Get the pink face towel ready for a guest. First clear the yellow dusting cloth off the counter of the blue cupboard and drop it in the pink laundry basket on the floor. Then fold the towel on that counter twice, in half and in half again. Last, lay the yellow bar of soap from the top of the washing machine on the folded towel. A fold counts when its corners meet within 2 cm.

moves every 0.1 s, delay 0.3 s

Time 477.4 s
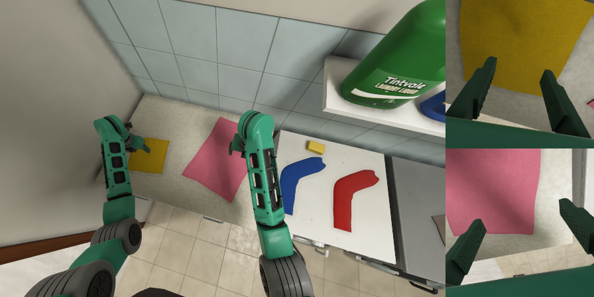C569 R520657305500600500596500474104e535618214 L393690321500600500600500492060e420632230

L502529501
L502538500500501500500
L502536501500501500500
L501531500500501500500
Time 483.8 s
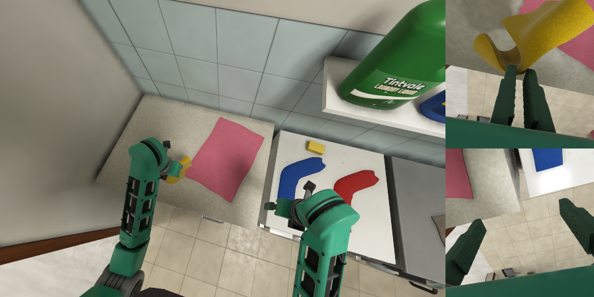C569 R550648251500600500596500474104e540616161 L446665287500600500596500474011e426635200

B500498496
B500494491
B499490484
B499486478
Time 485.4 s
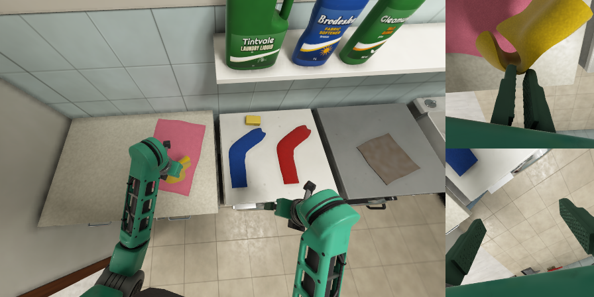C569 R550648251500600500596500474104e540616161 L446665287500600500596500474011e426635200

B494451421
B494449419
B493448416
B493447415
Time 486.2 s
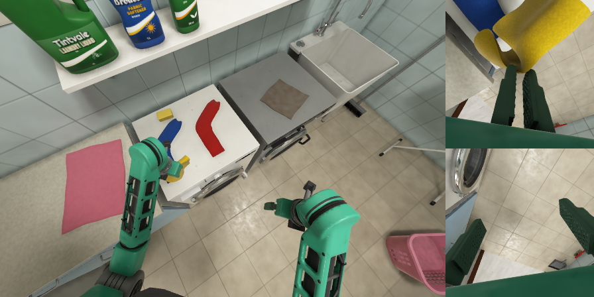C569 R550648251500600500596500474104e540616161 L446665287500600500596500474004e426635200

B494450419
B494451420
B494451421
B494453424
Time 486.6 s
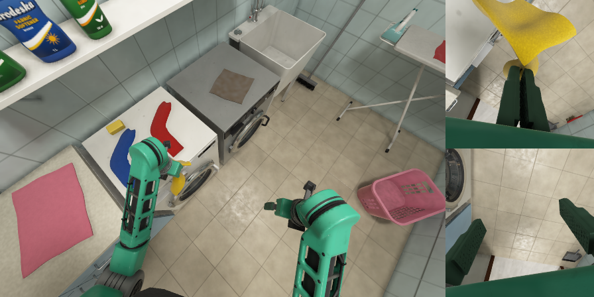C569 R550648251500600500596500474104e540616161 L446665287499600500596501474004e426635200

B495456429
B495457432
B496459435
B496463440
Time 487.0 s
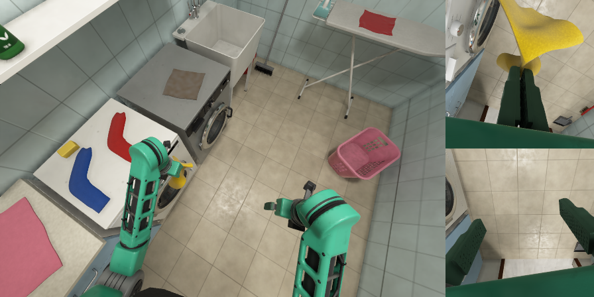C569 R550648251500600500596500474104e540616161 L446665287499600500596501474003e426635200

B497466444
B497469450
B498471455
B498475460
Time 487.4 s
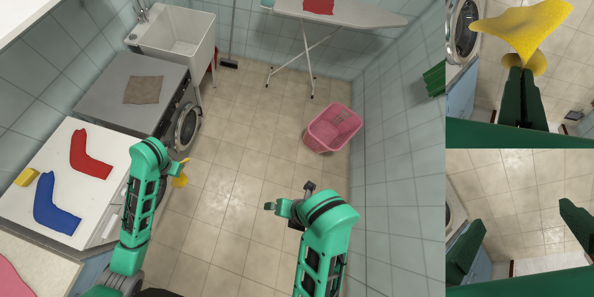C569 R550648250500600500596500474104e540616161 L446665287499600500597501474003e426635200

B498479466
B498482472
B499486478
B500490483
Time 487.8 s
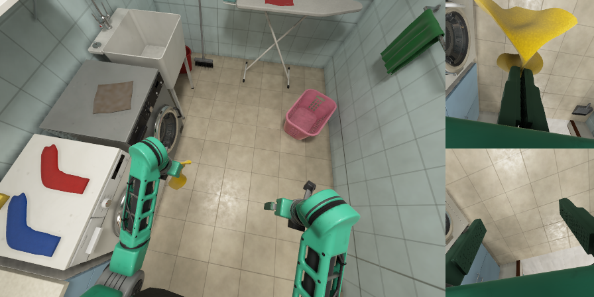C569 R550648251500600500596500474104e540616161 L446665287499600500597501474003e426635200

B500494489
hold
hold
hold
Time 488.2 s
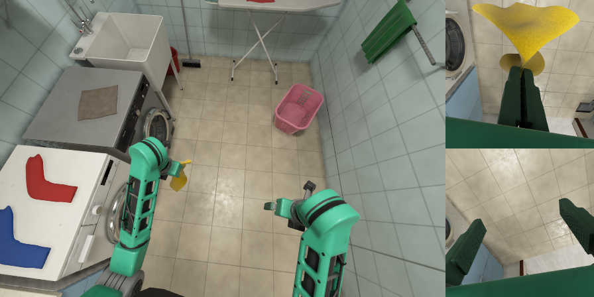C569 R550648251500600500596500474104e540616161 L446665287500600500597500474003e426635200

hold
hold
hold
hold
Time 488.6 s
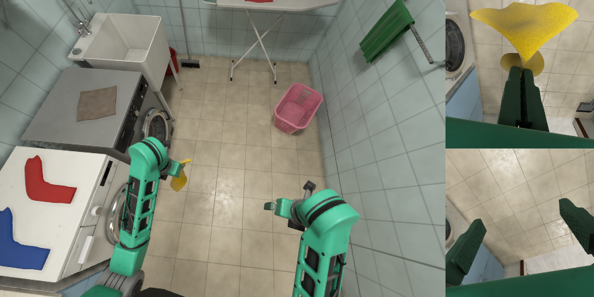C569 R550648251500600500596500474104e540616161 L446665287500600500596500474003e426635200

hold
B501501499
B503502497
B507504494
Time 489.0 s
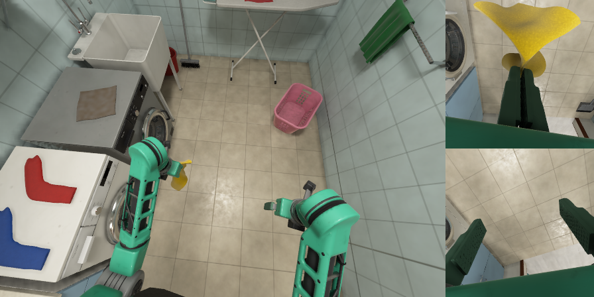C569 R550648251500600500596500474104e540616161 L446665287500600500596500474003e426635200

B511507491
B514509488
B517511486
B521513483
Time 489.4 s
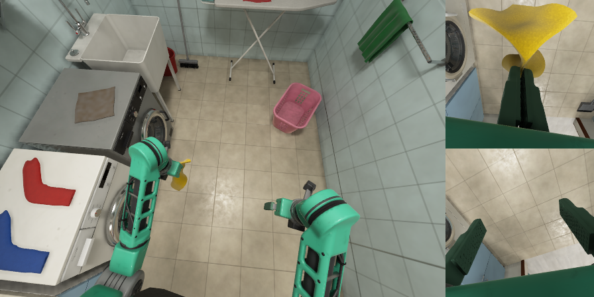C569 R550648250500600500596500474104e540616161 L446665287500600500596500474003e426635200

B525515479
B528517476
B530518474
B533520472
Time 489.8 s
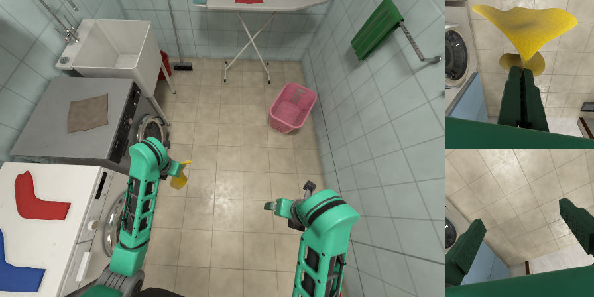C569 R550648250500600500596500474104e540616161 L446665287499600500596500474003e426635200

B537522470
B540524467
B542526464
B545527462
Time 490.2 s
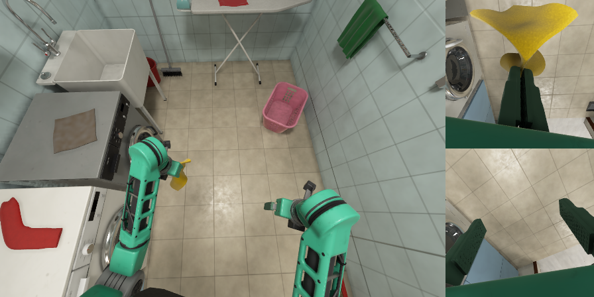C569 R550648250500600500596500474104e540616161 L446665287499600500596500474003e426635200

B548528460
B550529458
B552531456
B555532455
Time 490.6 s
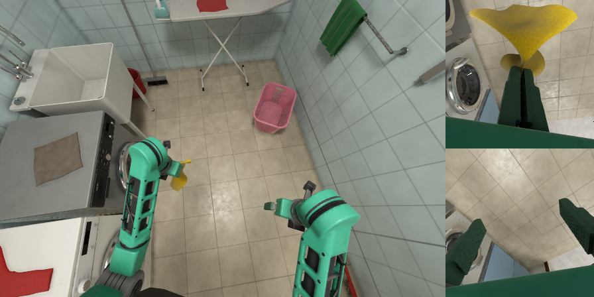C569 R550648250500600500596500474104e540616161 L446665287499600500596500474003e426635200

B557533453
B558534451
B559534450
B561535449
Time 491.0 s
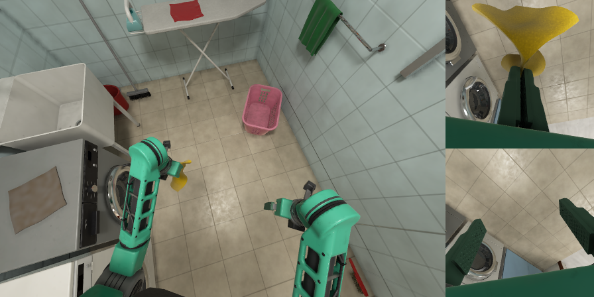C569 R550648250500600500596500474104e540616161 L446665287499600500596501474003e426635200

B563536448
B563537448
B565537446
B564537446
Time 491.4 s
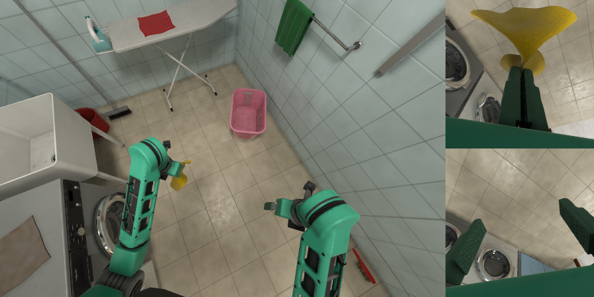C569 R550648251500600500596500474104e540616161 L446665287499600500596501474003e426635200

B565537446
B565537446
B565537446
B566538445
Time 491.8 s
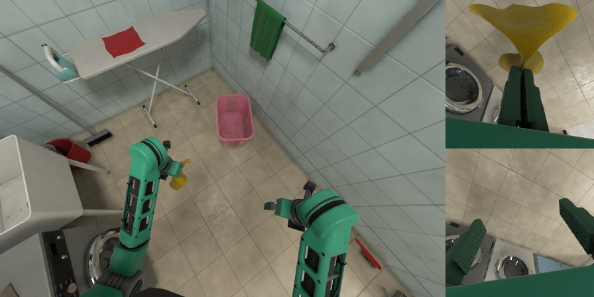C569 R550648250500600500596500474104e540616161 L446665287499600500596501474003e426635200

B566538445
B565537447
B563536447
B562536448
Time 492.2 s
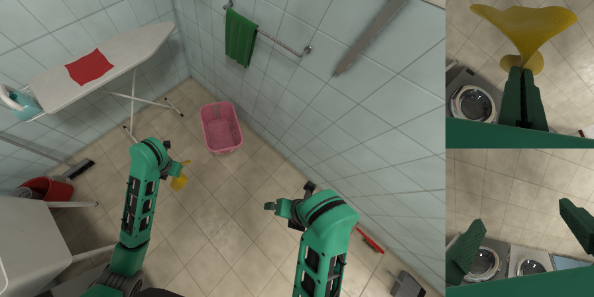C569 R550648251500600500596500474104e540616161 L446665287499600500596501474003e426635200

B561535449
B561535450
B558534452
B557533453
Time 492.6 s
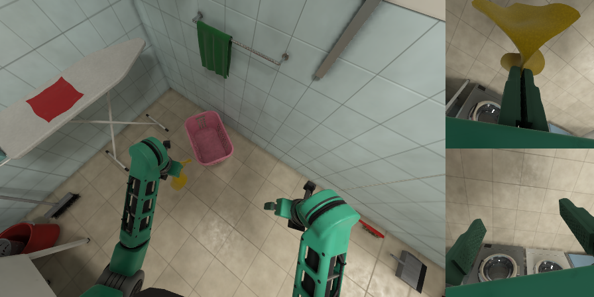C569 R550648250500600500596500474104e540616161 L446665286499600500596501474003e426635200

B555532453
B553531455
B551530457
B548529460
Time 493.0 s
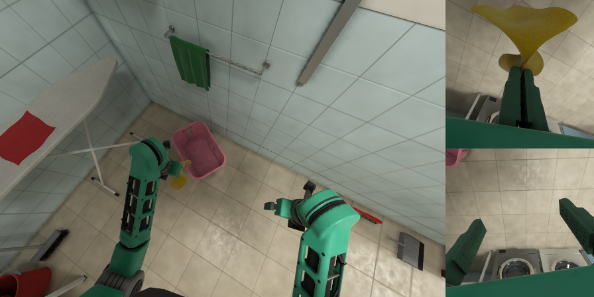C569 R550648251500600500596500474104e540616161 L446665287499600500596501474002e426635200

B545527462
B544526463
B541524466
B537522469
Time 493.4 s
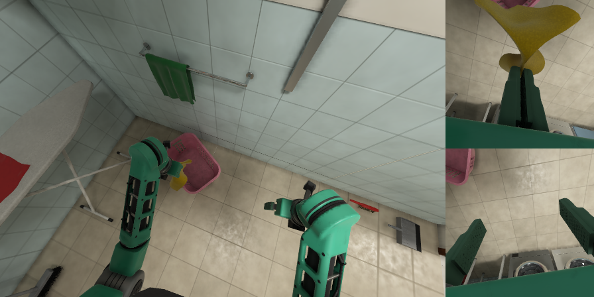C569 R550648250500600500596500474104e540616161 L446665287499600500596500474002e426635200

B534521471
B531520473
B529518476
B526515479
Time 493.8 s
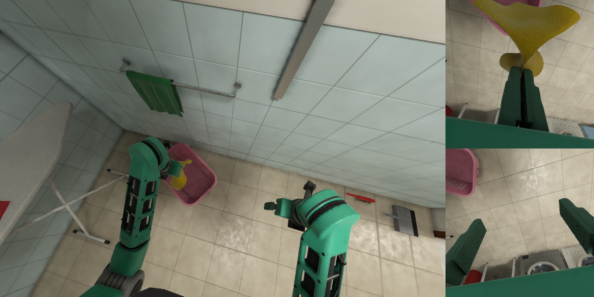C569 R550648251500600500596500474104e540616161 L446665287499600500596500474002e426635200

B522513481
B518511484
B514510488
B511508490
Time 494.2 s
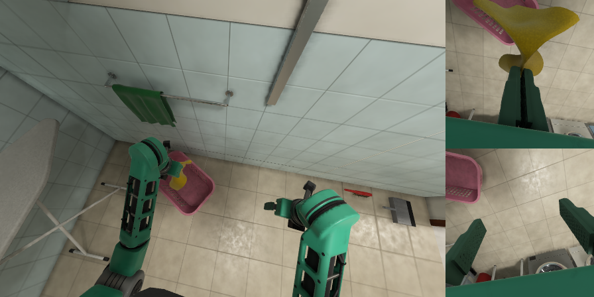C569 R550648251500600500596500474104e540616161 L446665287500600500596500474002e426635200

B508505493
B505503496
hold
hold
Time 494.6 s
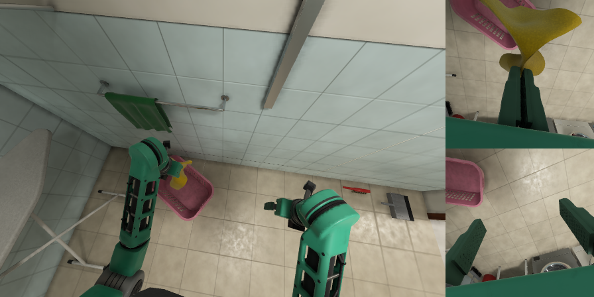C569 R550648251500600500596500474104e540616161 L446665287500600500596500474002e426635200

hold
hold
hold
hold
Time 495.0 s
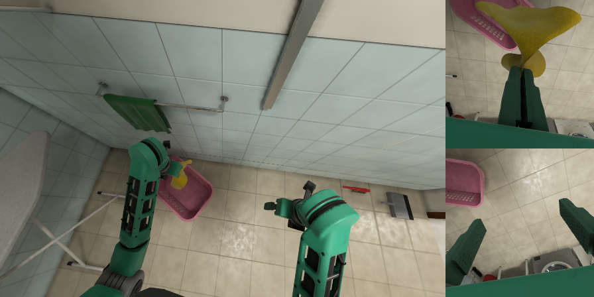C569 R550648250500600500596500474104e540616161 L446665287500600500596500474002e426635200

hold
R500503500 L500503500
R500508500e500508500 L500508500e500508500
R500515500e500516500 L500515500e500516500
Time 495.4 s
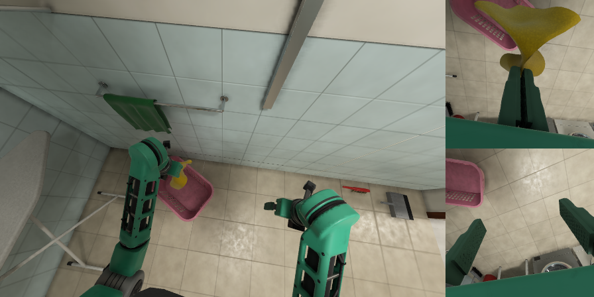C569 R550648251500600500596500474104e540616161 L446665287500600500596500474002e426635200

R500522500e500521500 L500522500e500521500
R500527500e500524499 L500527500e500522498
R500527500e500525499 L500527500e500523498
R500523500e500523500 L500523500e500523500
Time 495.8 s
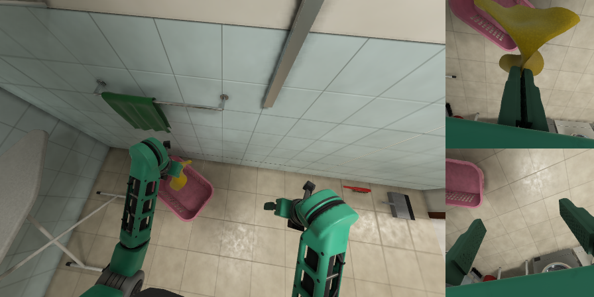C569 R550649251500600500596500474104e540616161 L446666287500600500596500474002e426635200

R500522500e500522500 L500521500e500523500
R500522500e500523500 L500522500e500523500
R500523499e500523500 L500523500e500523500
R500521500e500522500 L500521500e500522500
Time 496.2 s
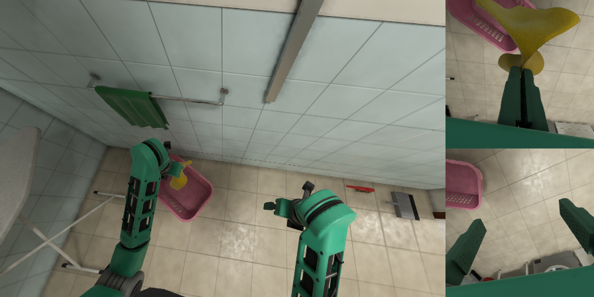C569 R550650251500600500596500474104e540616161 L446667287500600500596500474002e426635200

R500522500e500522500 L500522500e500522500
R500522500e500522500 L500522500e500522500
R500522500e500522500 L500522500e500523500
R500520500e500521500 L500520500e500523501
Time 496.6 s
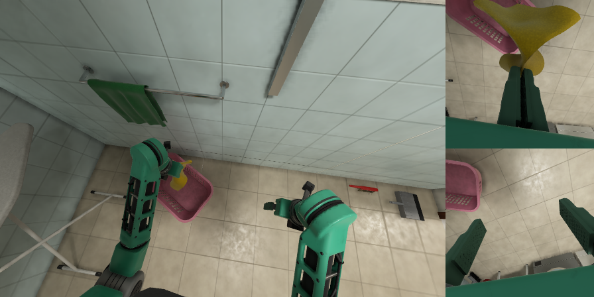C569 R550650251500600500596500474104e540616161 L446667287500600500596500474002e426635200

R500516500e500519501 L500516500e500521502
R500510500e500512501 L500509500e500514502
Le500505502
hold
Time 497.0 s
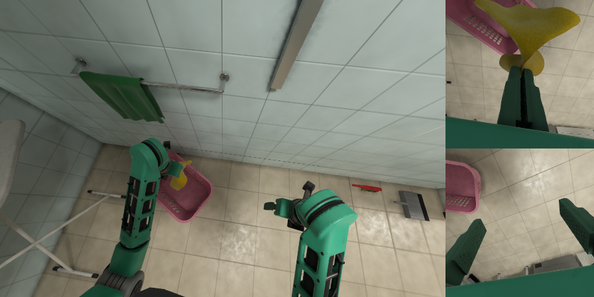C569 R550649250500600500596500474104e540616161 L446666287500600500597500474002e426635200

R500500500
hold
hold
hold
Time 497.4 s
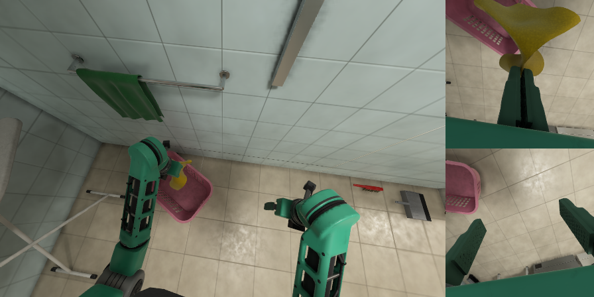C569 R550648250500600500596500474104e540616161 L446665287500600500596500474002e426635200

hold
L493511501499500500500
L485524502
L476536503498500501500
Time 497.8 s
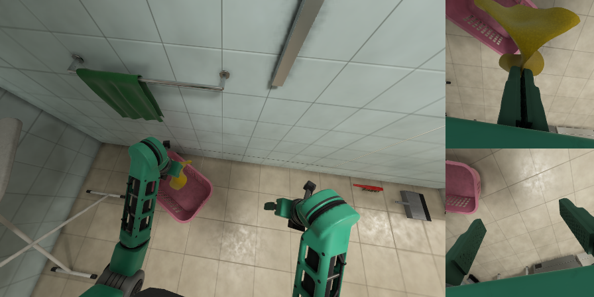C569 R550648250500600500596500474104e540616161 L446665287500600500596500474002e426635200

L471542504498500501500
L468546504497500501500
L468546504497500501500
L468547504498500501500
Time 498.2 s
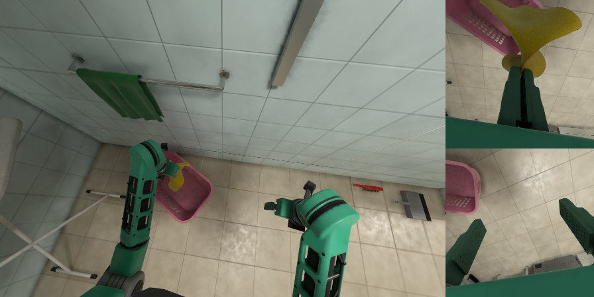C569 R550648250500600500596500474104e540616161 L437679288499600496597500474002e427636198

L468547505498500501500
L468547504498501501500
L469547505498501501500
L470548504498500502500
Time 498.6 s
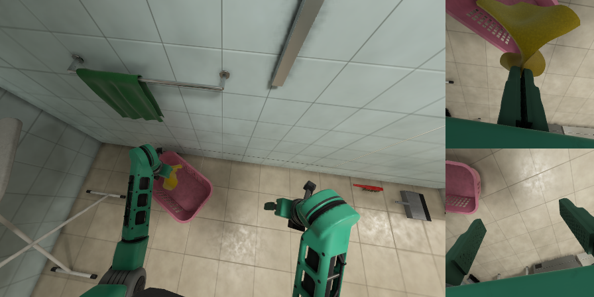C569 R550648250500600500596500474104e540616161 L424698289498600492597499474002e428637200

L472548504498500502500
L476551503498500501500
L479552503
L485554502499500501500
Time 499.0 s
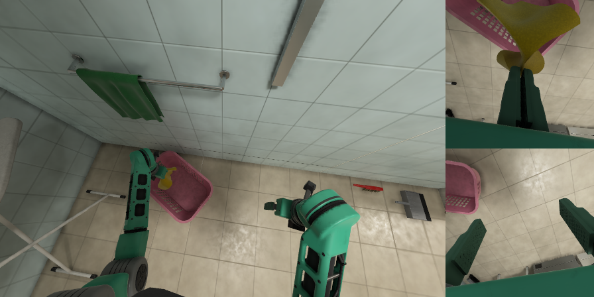C569 R550648250500600500596500474104e540616161 L411718291497599488597500474002e427637207

L490555502
L495556502
L498554502
L500546501
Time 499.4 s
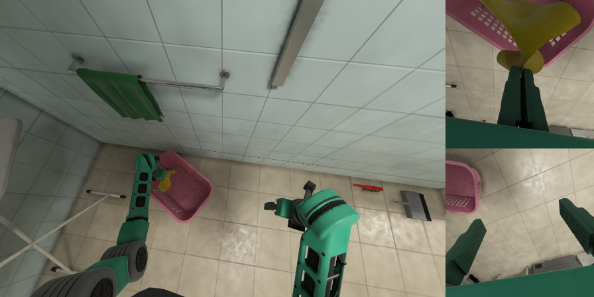C569 R550648250500600500596500474104e540616161 L405741292497599485597499474002e425637218

L500535501
L500519501501501500500
hold
hold
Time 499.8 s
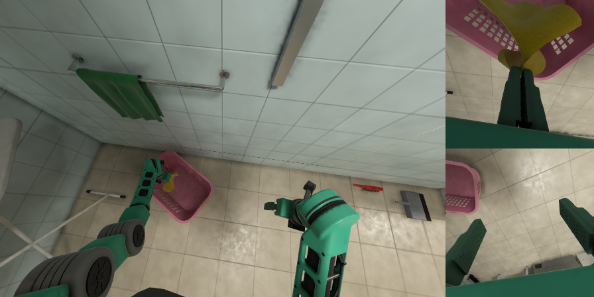C569 R550648251500600500596500474104e540616161 L404760292496599485597500474002e421632234

hold
L500500500
L500500500500500500540
L500500500500500500540
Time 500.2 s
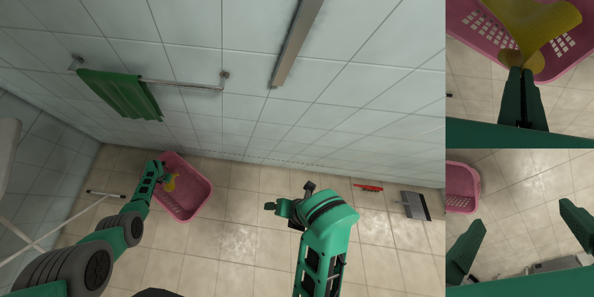C569 R550648250500600500596500474104e540616161 L404762292496599486596500474002e421632236

L500500500500500500540
L500500500500500500540
L500500500500500500540
L500500500500500500540
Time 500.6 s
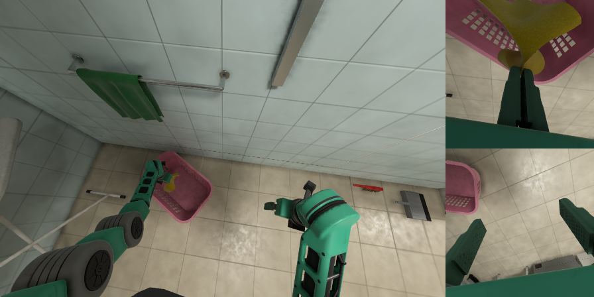C569 R550648250500600500596500474104e540616161 L404762292496599486597500474002e421632236

L500500500500500500540
L500500500500500500540
L500500500500500500538
hold
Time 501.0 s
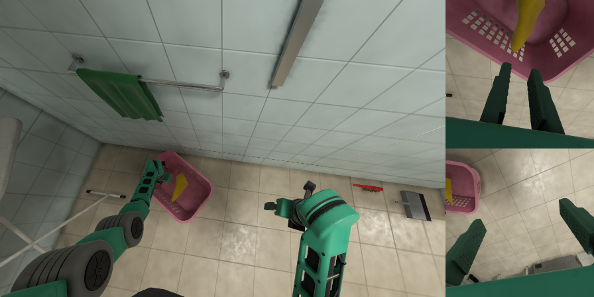C569 R550648250500600500596500474104e540616161 L404762292496599486597500474032e421632236

hold
hold
hold
hold
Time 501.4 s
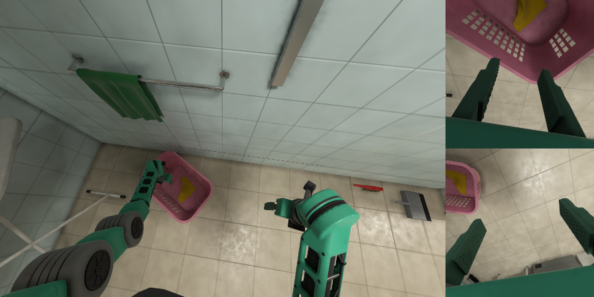C569 R550648250500600500596500474104e540616161 L404762292496599486597500474061e421632236

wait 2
L500499500
R499500500500498500500 L503492500500502500500
R499499501500497500496 L506483499500504500500
R499499501500494500500 L510469498501506499500
R499498501500492500492 L514458497501508499500
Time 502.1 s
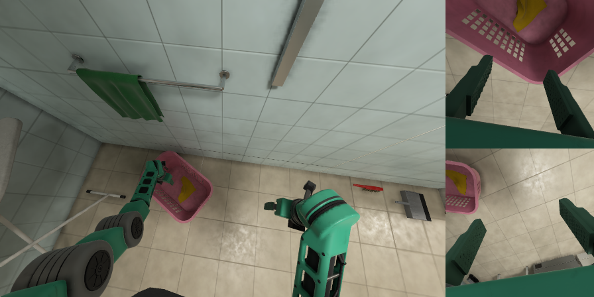C569 R550648251500600500597500474104e540616161 L404761292496599486596500474070e422633234

R498498501500490500500 L517449498501510499500
R498497502500489500489 L518447498501511499500
R498498502500489500500 L518444499502511499500
R498497501500489500497 L518445497501511498500
